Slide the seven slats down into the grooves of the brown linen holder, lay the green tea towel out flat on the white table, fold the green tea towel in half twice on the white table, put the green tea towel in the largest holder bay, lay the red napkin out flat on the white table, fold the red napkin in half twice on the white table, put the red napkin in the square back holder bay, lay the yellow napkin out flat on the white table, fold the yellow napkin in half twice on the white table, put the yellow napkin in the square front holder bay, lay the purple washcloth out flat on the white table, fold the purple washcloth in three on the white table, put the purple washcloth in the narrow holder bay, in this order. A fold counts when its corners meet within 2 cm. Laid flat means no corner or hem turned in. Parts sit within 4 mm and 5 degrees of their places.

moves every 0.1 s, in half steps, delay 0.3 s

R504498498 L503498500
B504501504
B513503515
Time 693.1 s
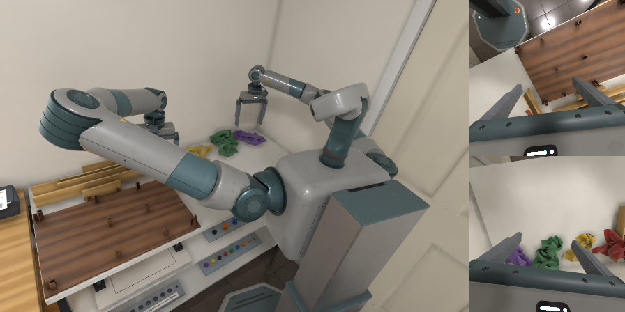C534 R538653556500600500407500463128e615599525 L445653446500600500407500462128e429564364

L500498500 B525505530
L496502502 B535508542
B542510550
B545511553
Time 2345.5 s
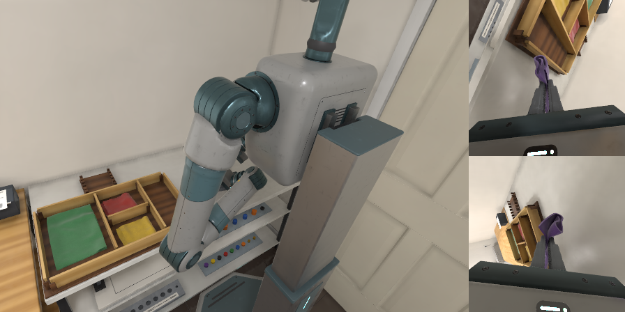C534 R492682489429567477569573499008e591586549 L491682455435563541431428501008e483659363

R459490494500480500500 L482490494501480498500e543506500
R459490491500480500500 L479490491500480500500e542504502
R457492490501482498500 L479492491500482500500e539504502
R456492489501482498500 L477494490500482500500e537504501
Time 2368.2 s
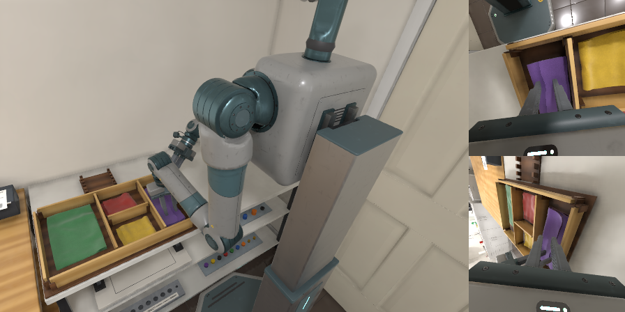C534 R445691473461568439556571543021e533587526 L458708442511599507417513445030e512661381

hold
L498500496499500502497
L498500496
L496500495500500500496
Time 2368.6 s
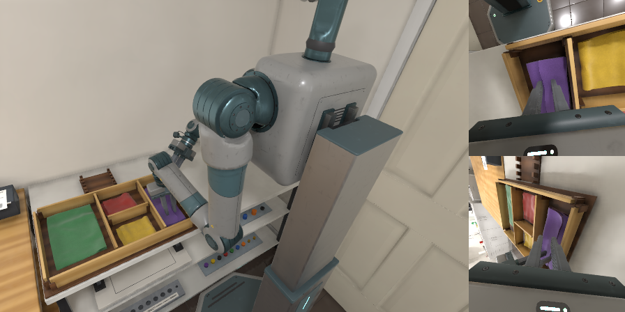C534 R445691473461568439556571543021e533587526 L458709442510599506417512445022e512661381

L496500495
L495500496502500501496
L495500496
L495500496500500500497
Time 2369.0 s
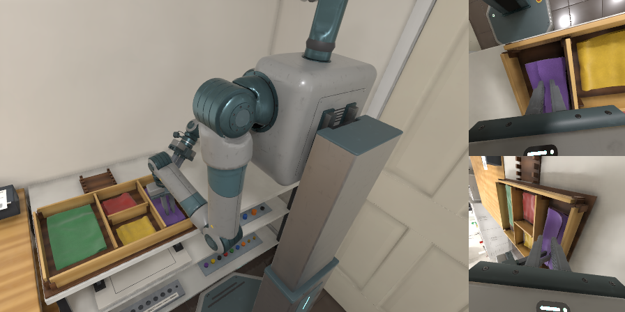C534 R445691473461568439556571543021e533587526 L457709441510599506417511445015e512661381

hold
L497500498500500500497
L498500496
L498498496
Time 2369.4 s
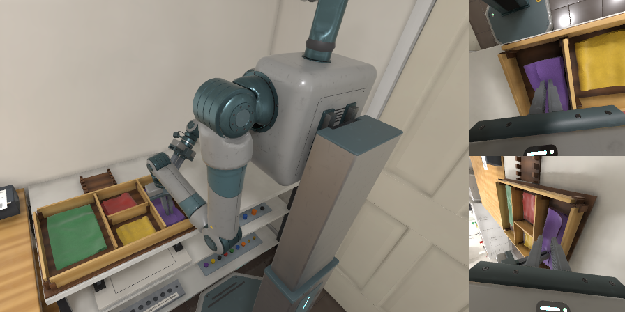C534 R445691473461568439556571543021e533587526 L456709441510599506417511445007e511661380

hold
L500498497
hold
hold
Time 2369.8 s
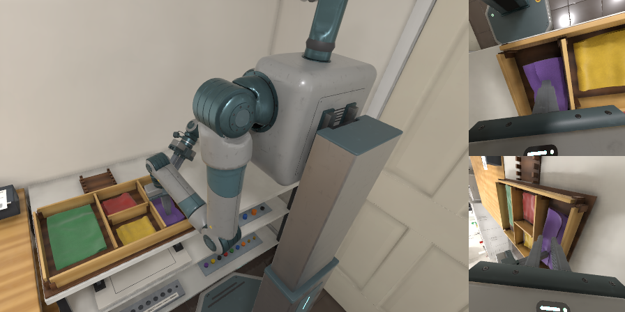C534 R445691473461568439556571543021e533587526 L455709440510599506417511445000e511661380

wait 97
L503498500499500502500
L503496500496500505500
L504494501495500506500
L504490501494500511500
L506488502493500512500
L506488502492500514500
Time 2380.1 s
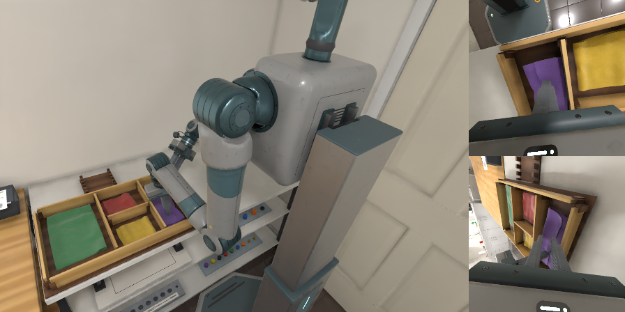C534 R445691473461568439556571543021e533587526 L455709440509599505417510445000e511661380

L507488500492500514500
L507488500492500514500
L506490499493500512500
L504492501493500510500
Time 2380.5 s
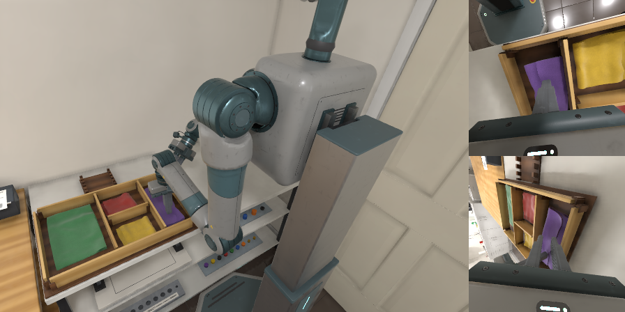C534 R445691473461568439556571543021e533587526 L456708440503600502417504445000e512661380

L504494501495500506500
hold
hold
hold
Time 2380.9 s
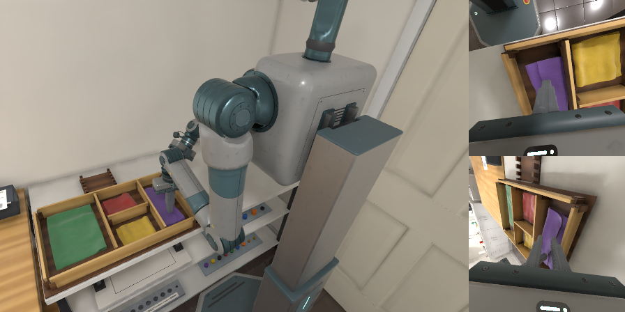C534 R445691473461568439556571543021e533587526 L457706441495600497417494445000e514661380

L504498495500504500500
L506498492501508498508
L510496487501514496500
L515496484502520494510
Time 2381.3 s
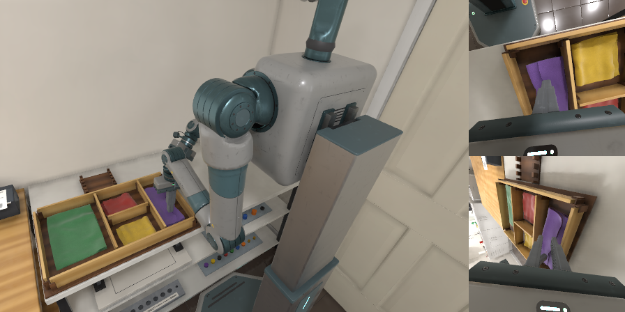C534 R445691473461568439556571543021e533587526 L457706441494600496417492445000e514661381

L519496479503526492500
L520496477503528492506
L521496476503530492500
L521496476504530491505
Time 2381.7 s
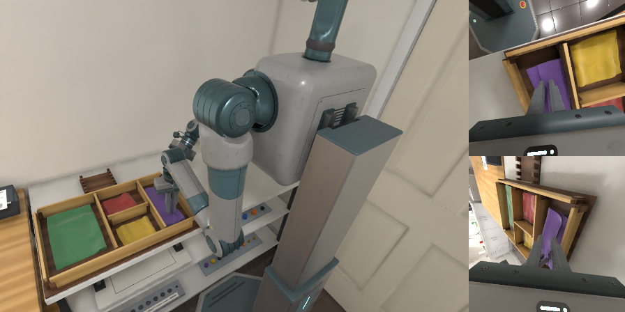C534 R445691473461568439556571543021e533587526 L458705439496600497412495452012e513661378

L521496476503530490500
L519496475503528490505
L518498476502526491500
L519500479503524492500
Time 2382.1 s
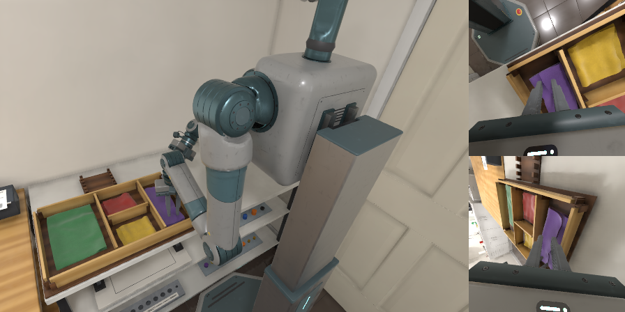C534 R445691473461568439556571543021e533587526 L462705435500600499405500468023e512661371

L515502484502518494500
L511506488501512496500
L508510493501506498500
L504512495500504500504
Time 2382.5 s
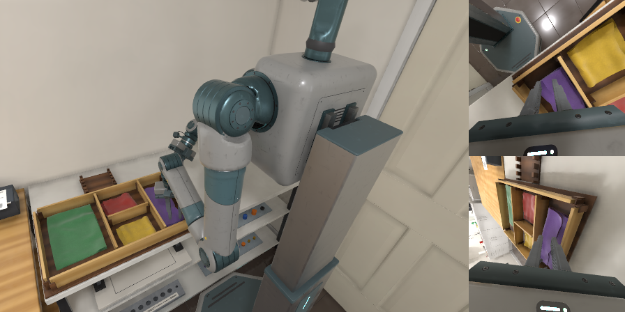C534 R445691473461568439556571543021e533587526 L465705431505600500402505483028e510661366

L502514497
L501514498
L500512500500500500497
L502510501
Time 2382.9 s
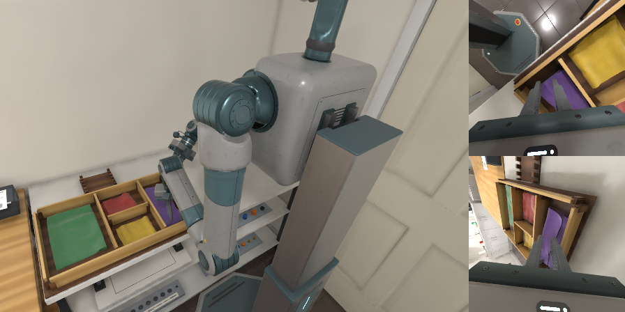C534 R445691473461568439556571543021e533587526 L466707430506600501401506487032e509661363

L502508501
L503506500
hold
L501502498
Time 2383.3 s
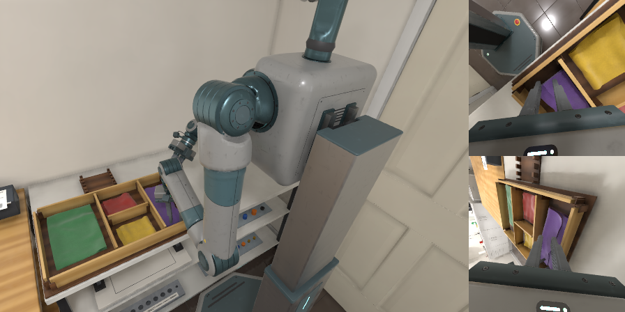C534 R445691473461568439556571543021e533587526 L466709430506600500401506488029e509661362

hold
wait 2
L503500500501500498497
L502500501501498496500
L502502501500498493500
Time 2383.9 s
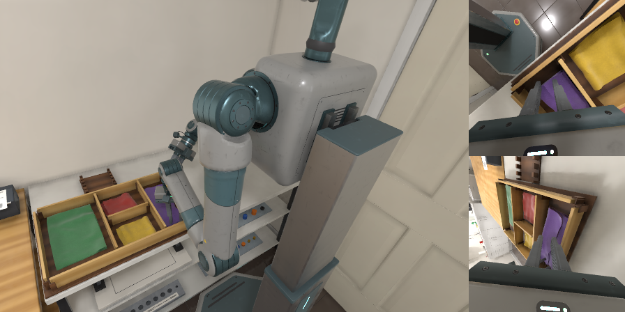C534 R445691473461568439556571543021e533587526 L466710430506600500401506487029e509661362

L500502500500498493500
L500502500502500494497
L498502499502500494500
L498502499501500496497
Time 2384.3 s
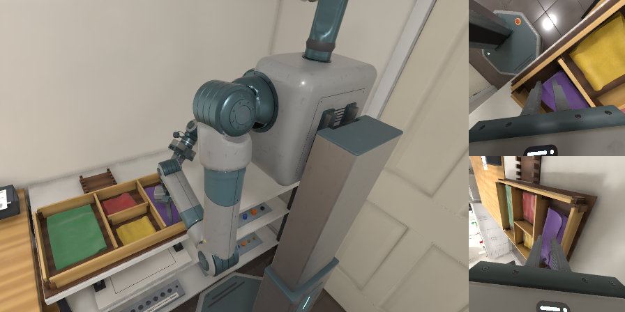C534 R445691473461568439556571543021e533587526 L465710430508600501401508487026e509661363

L497502498
L497502498500500500496
L496502499500500500500
L497502498500500500497
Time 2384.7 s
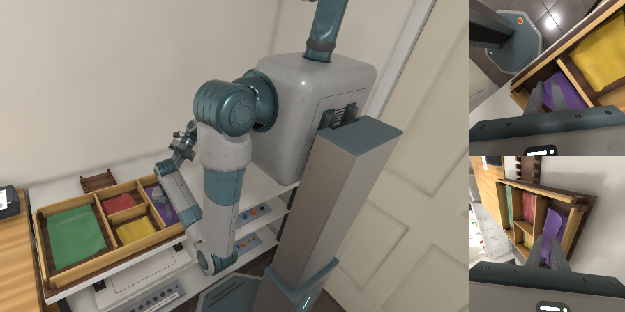C534 R445691473461568439556571543021e533587526 L465710430511599501402511487020e508661363

L496502499
L497502498
hold
hold
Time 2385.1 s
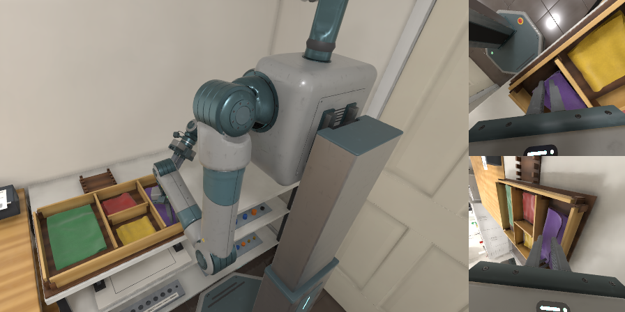C534 R445691473461568439556571543021e533587526 L464710430511599501402511487013e507661364

hold
hold
L498502499
hold
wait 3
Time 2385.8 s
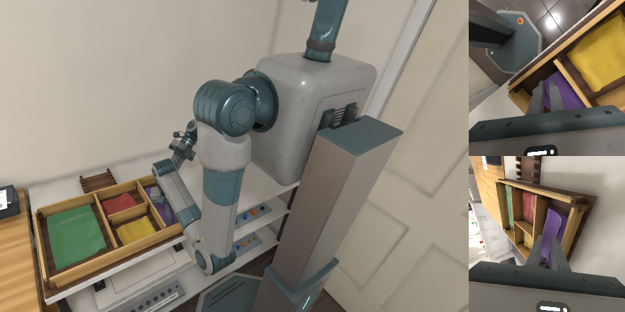C534 R445691473461568439556571543021e533587526 L464710430512599501402512487012e507661364

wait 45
L501502498500500500497
hold
L498502499502500501497
L498502499500500503500
L497502498
hold
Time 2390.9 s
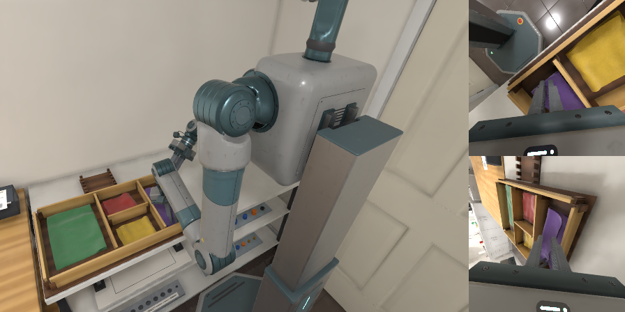C534 R445691473461568439556571543021e533587526 L463710430512599501402512487009e507661364

L497502498
L498502499499502502500
hold
hold
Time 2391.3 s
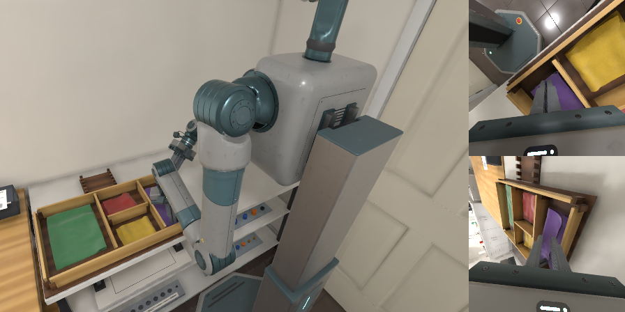C534 R445691473461568439556571543021e533587526 L463710430510599502401511487004e507661363

hold
hold
hold
hold
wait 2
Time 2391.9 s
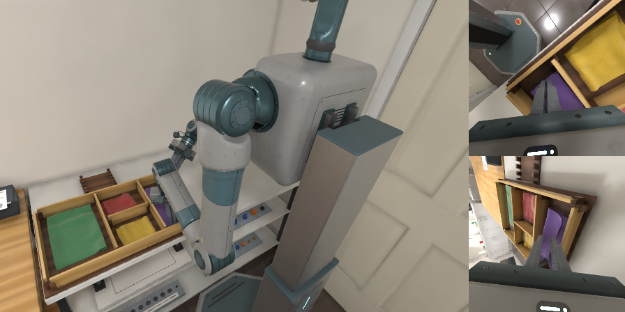C534 R445691473461568439556571543021e533587526 L463710430510599501401510487004e506661363

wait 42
L501500498502498501500
L501498498500498503500
L501496498501496506500
L501492498498496509500
L503490500499494512500e520500503
L503486500498492516495
L504486501498492516500
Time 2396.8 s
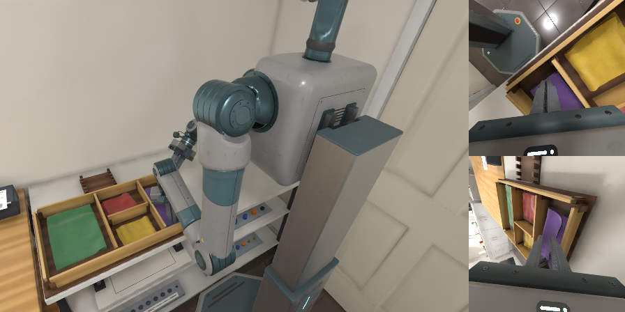C534 R445691473461568439556571543021e533587526 L463710430508600501401508486004e507661363

L506486502498492516500
L506488502499494514500
L508490503497494513500
L509492504497494513500
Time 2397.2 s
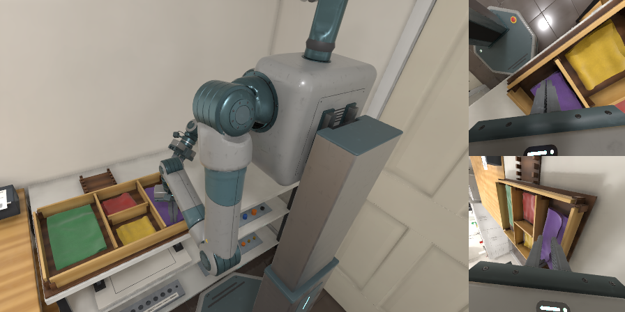C534 R445691473461568439556571543021e533587526 L463708430500600500402500482002e511661363

L511494506496494512500
L511494506497494510500
L510494507497494510500
L508494506499494512500
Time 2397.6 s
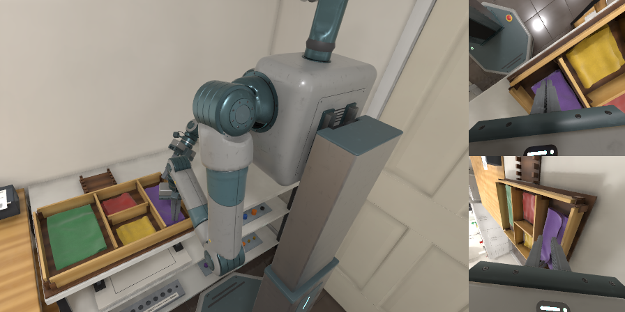C534 R445691473461568439556571543021e533587526 L464706431492600499403492478002e514660363

L508496506499496512500
L508496503498496509500
L506498502
L504498501499498504500
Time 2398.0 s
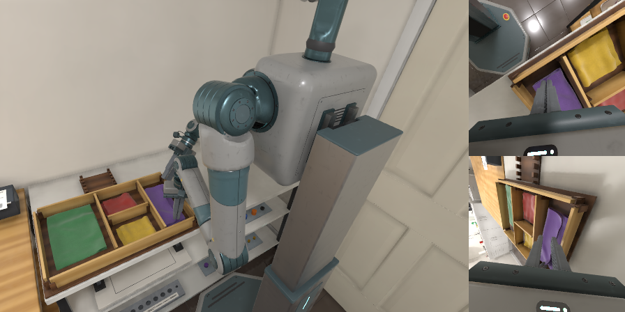C534 R445691473461568439556571543021e533587526 L465706432486599497404486475002e516660364

hold
hold
hold
hold
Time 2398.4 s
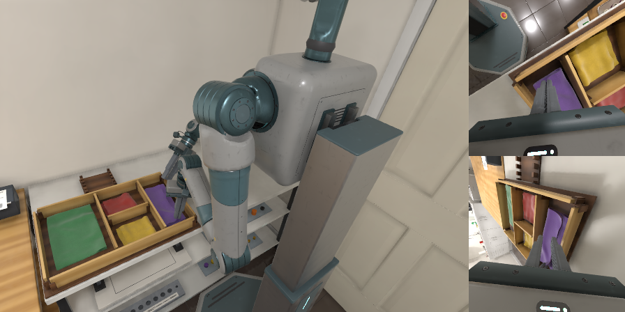C534 R445691473461568439556571543021e533587526 L466705433483598496405483474002e518660364

L503498500498498503500
L506500499498498506500
L507498500497498510500
L509498502496498512500
L508498503497498513500
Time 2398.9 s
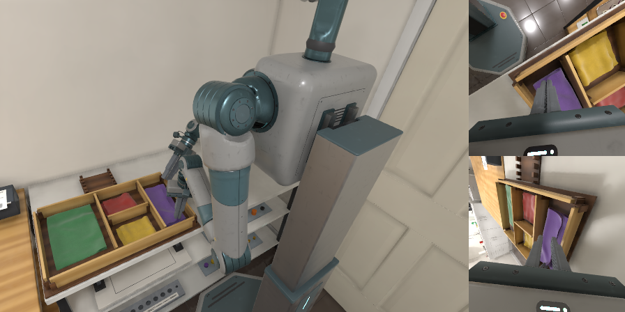C534 R445691473461568439556571543021e533587526 L466705433482598495405482474002e518660364

L508500503497498513500
L507500500496498515500
L507498500496498515500
L509498502496498515500
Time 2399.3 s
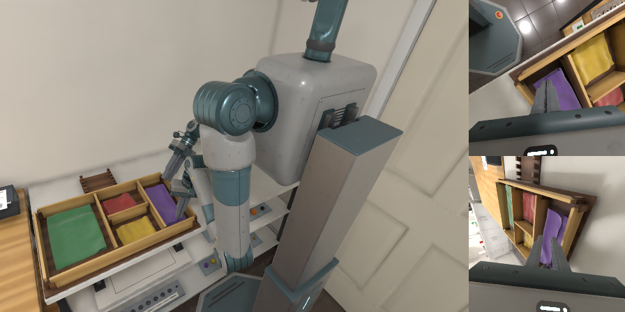C534 R445691473461568439556571543021e533587526 L467705434476597493407475473002e520660364

L508498503496498512500
L509500502496498512500
L509498502496498512500
L507498500497498513500
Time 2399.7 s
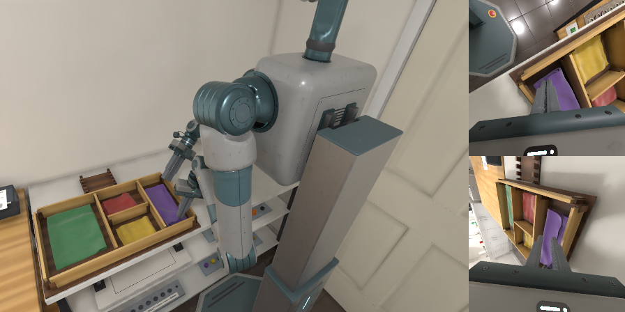C534 R445691473461568439556571543021e533587526 L468706434468594490410466473002e522659364

L504498501497498510500
L504500501498500509500
L503500500
hold
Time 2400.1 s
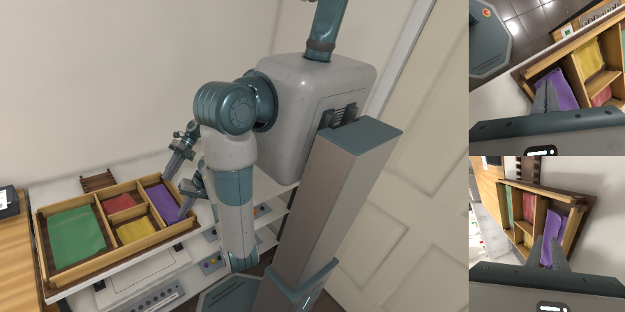C534 R445691473461568439556571543021e533587526 L469705434462592488413460472002e524659364

hold
L501498498500498497500
L503498500501496496500
L504498501503494490500
L504498501505492486500
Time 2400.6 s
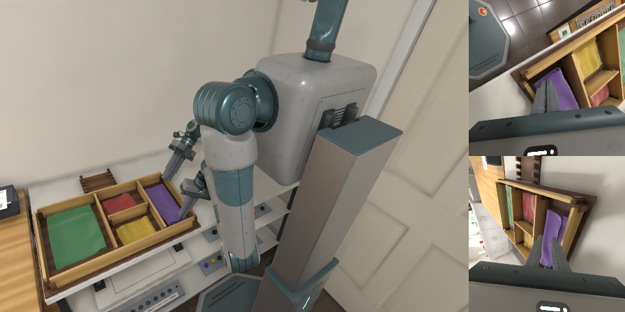C534 R445691473461568439556571543021e533587526 L469706434459590487414457473002e525659364

L504498501507492485500
L504498501506490482500
L506498502507490480500
L508498503507490480500
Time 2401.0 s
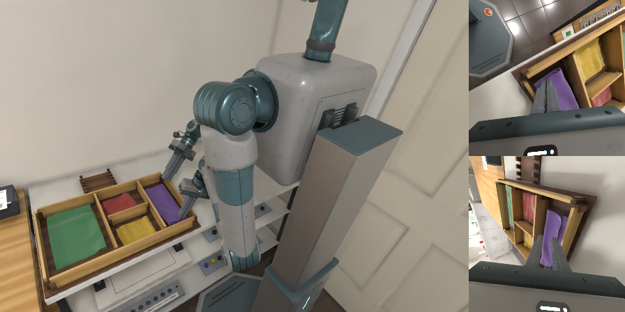C534 R445691473461568439556571543021e533587526 L470706435464592487413462470002e525659365

L509498504507490480500
L509498504507488480500
L511498506509488482500
L512498504508488483500
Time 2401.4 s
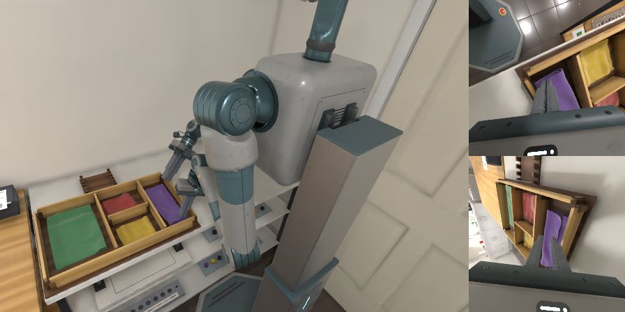C534 R445691473461568439556571543021e533587526 L470706435475596490411473463002e526659368

L510498503507492488500e494502511
L508498503504494491500e486504505
Le484504501
hold
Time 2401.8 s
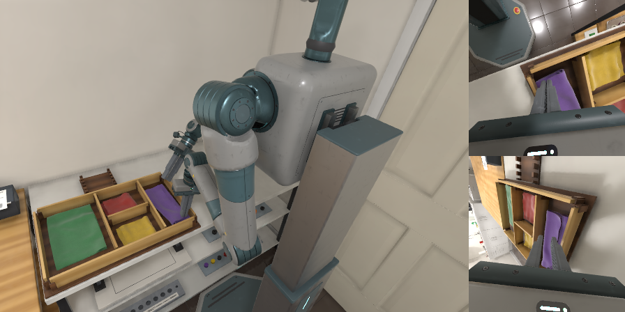C534 R445691473461568439556571543021e533587526 L472706436486599493411484456002e526659371

hold
hold
R510496503500502500500 L501498498500500500515
R518492509501506498500 L500498497500500500508
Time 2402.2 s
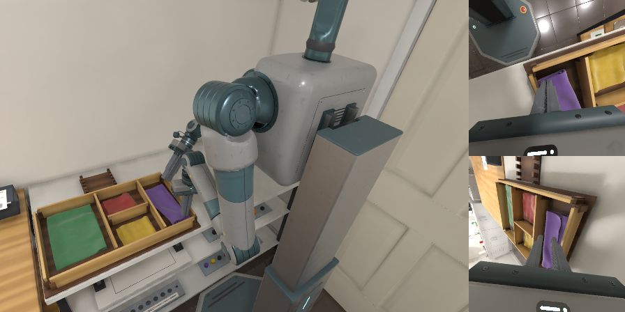C534 R445691473461568439556571543021e533587526 L473705437490599494412488454002e525659371

R537488518504510498500 L495498496
R551484526505514496500 L494498495500500500506
R563480533505518496500 L494498495
R568478537505518496500 L494498495
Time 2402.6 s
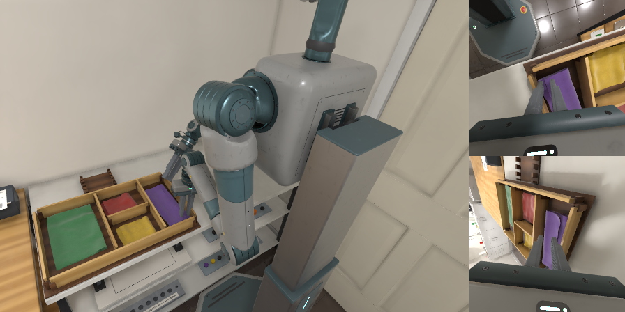C534 R445691473460568439556571543021e534586527 L473705437490599494412489454017e525659371

R570476536505520496500 L495496496503500500500
R570478536505520494504 L497492498504500501500
R572478535506522492500 L497486498508500503500
R574482531506524492500 L497478498511498506504
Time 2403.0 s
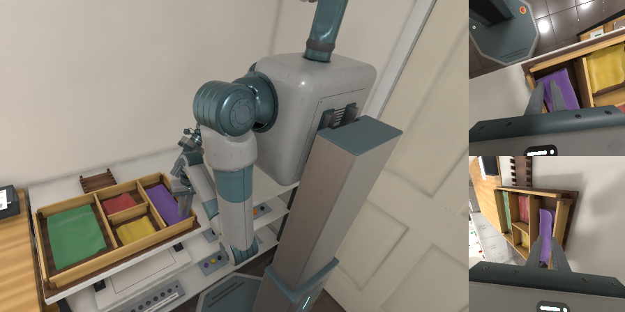C534 R455688479456571445562568539021e541578535 L471705436490599494412489454017e524660371

R578488529507526490500 L496474499514498508500
R579492528508530489500 L493472502517498508500
R584496529510532487500 L487474510520496507497
R585498527511532486504 L478478519524492505500
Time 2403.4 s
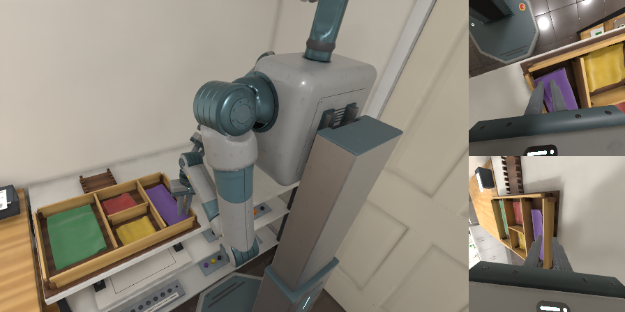C534 R467685485452575454569565533025e549570541 L470704436489599498412489453018e524659369

R585498530509534484500e529470515 L469482527525488504500
R585498530509534484506e541478519 L463484535523486503500
R587498528509534484500e550490520 L460488542518484499500
R587496528511534486500e551496519 L458492548511482496504
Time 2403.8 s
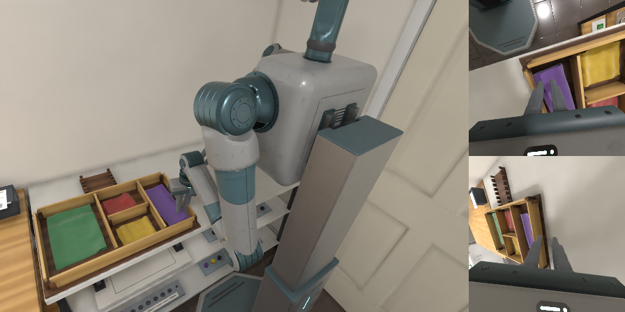C534 R480684490450580467578559523026e554562545 L469699438485598508414491450018e526659366

R587498528511534486500e558506519 L456496552505482494500
R587498528510534487505e570514521 L454496553500482493503e449506574
R588498527508534486500e583526520 L454498553499480492500e443506575
R588496527508534486500e592536518 L457498553497480490500e442502576
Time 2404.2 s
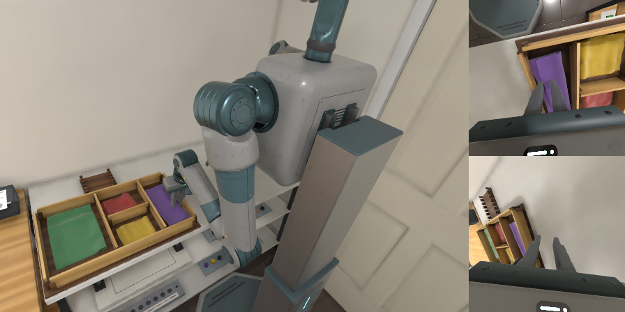C534 R494683496451585482586551509032e562559548 L462697444484597518419497442021e525659371

R585496524509532484500e597544514 L460498552497480490500e437500570
R580498524510530487503e594548509 L461500551497482490503e430498562
R567498518508526489500e578542504 L461502548498482489500e435496559
R549498512506520492500e557532501 L462504544498484489500
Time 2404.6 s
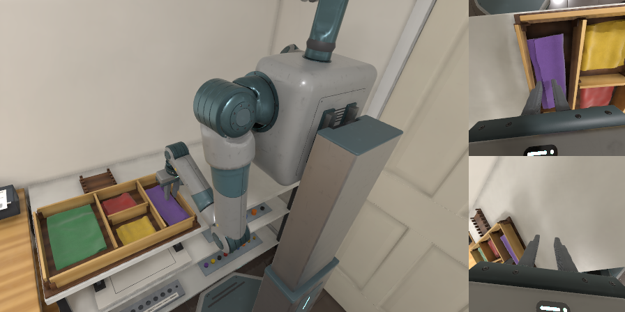C534 R509683501456590496590544494037e575563552 L454697453487598516426500433024e517660383

R528498506 L466504542498486489500
L468504541497486488500
L471506538497486488500
L471506538497486488505
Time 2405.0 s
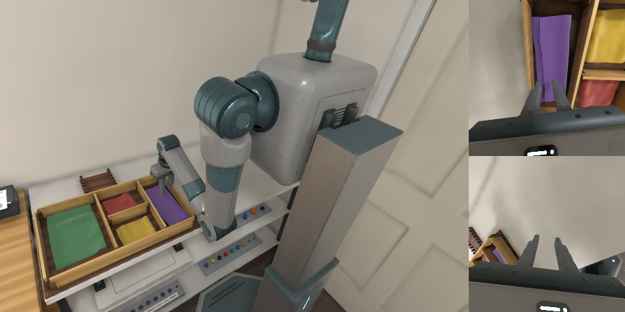C534 R521683505462592506590538481040e589570553 L447698462491599513433504425027e506660393

L474506538498488489500
L474504538498488489500
L475504536497488490500
L476504535497488490500
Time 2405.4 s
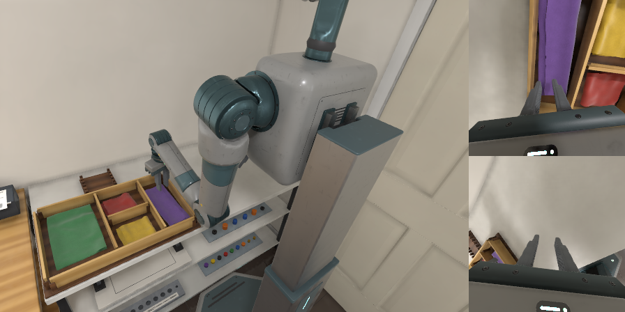C534 R522683506463593508590538480040e591571553 L442699469498599510440507420028e500657403

L481504528499490492500
L485502519499492494500
L493500510500496497503
hold
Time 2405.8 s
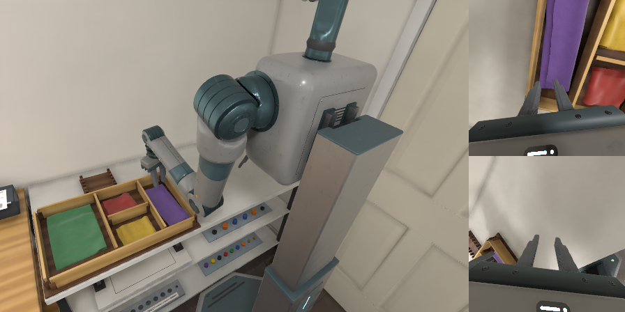C534 R522683506463593508590538480040e591571553 L438700475503600509446509417032e494654411

L500498500500500500494
hold
hold
R500498497
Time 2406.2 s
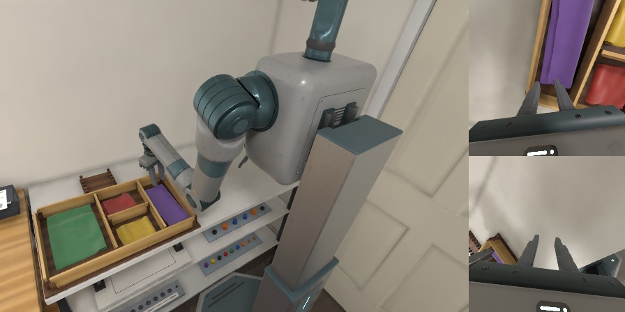C534 R522683506463593508590538480040e591571553 L436701478506599508449510414035e492653415

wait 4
R498498496 L498500496
hold
hold
L498498496
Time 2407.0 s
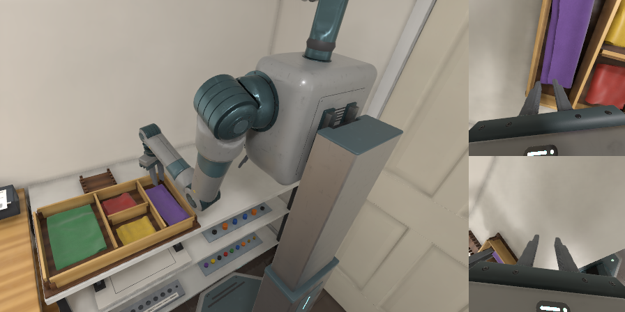C534 R522683506463593508590538480040e591571553 L436701479506599508449510414029e492653415

hold
L500498497
hold
hold
